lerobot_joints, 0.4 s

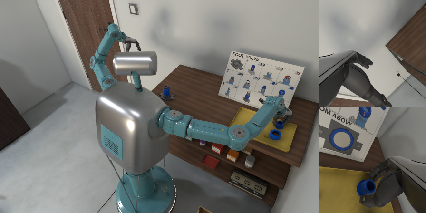R joints 92 74 -67 71 -114 65 -150, 594 -617 35, 0 0 -100, 85 -53 0, 49, tips 16 14 124, 24 79 125, 6 79 126. L joints 105 71 -31 116 89 -115 39, 440 368 261, 0 0 -100, -100 0 0, 96, tips 15 12 123, 21 -106 124, 4 -106 125. Torso joints 156. Base. Camera -436 -739 999, 51 54 -67, 66 -75 -10
{"right_j1.pos": 91.7, "right_j2.pos": 74.3, "right_j3.pos": -66.7, "right_j4.pos": 71.0, "right_j5.pos": -114.4, "right_j6.pos": 65.1, "right_j7.pos": -150.2, "right_grip.pos": 52, "right_thumb_x.pos": 15.5, "right_thumb_y.pos": 14.1, "right_thumb_z.pos": 124.4, "right_index_x.pos": 23.9, "right_index_y.pos": 78.5, "right_index_z.pos": 125.5, "right_middle_x.pos": 6.4, "right_middle_y.pos": 78.7, "right_middle_z.pos": 125.6, "left_j1.pos": 104.6, "left_j2.pos": 70.6, "left_j3.pos": -31.1, "left_j4.pos": 116.1, "left_j5.pos": 88.5, "left_j6.pos": -114.8, "left_j7.pos": 38.9, "left_grip.pos": 100, "left_thumb_x.pos": 15.1, "left_thumb_y.pos": 12.0, "left_thumb_z.pos": 123.1, "left_index_x.pos": 21.2, "left_index_y.pos": -105.6, "left_index_z.pos": 124.2, "left_middle_x.pos": 4.1, "left_middle_y.pos": -106.2, "left_middle_z.pos": 125.3, "t1.pos": 156.5, "forward.pos": 0.0, "left.pos": 0.0, "turn_left.pos": 0.0}

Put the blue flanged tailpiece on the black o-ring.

{"right_j1.pos": 91.2, "right_j2.pos": 74.4, "right_j3.pos": -66.8, "right_j4.pos": 71.0, "right_j5.pos": -114.4, "right_j6.pos": 64.5, "right_j7.pos": -149.9, "right_grip.pos": 42, "right_thumb_x.pos": 15.5, "right_thumb_y.pos": 19.1, "right_thumb_z.pos": 124.4, "right_index_x.pos": 23.9, "right_index_y.pos": 73.5, "right_index_z.pos": 125.5, "right_middle_x.pos": 6.4, "right_middle_y.pos": 72.7, "right_middle_z.pos": 125.6, "left_j1.pos": 104.6, "left_j2.pos": 70.6, "left_j3.pos": -31.1, "left_j4.pos": 116.1, "left_j5.pos": 88.5, "left_j6.pos": -114.8, "left_j7.pos": 38.9, "left_grip.pos": 100, "left_thumb_x.pos": 15.1, "left_thumb_y.pos": 12.0, "left_thumb_z.pos": 123.1, "left_index_x.pos": 21.2, "left_index_y.pos": -105.6, "left_index_z.pos": 124.2, "left_middle_x.pos": 4.1, "left_middle_y.pos": -106.2, "left_middle_z.pos": 125.3, "t1.pos": 156.5, "forward.pos": 0.0, "left.pos": 0.0, "turn_left.pos": 0.0}
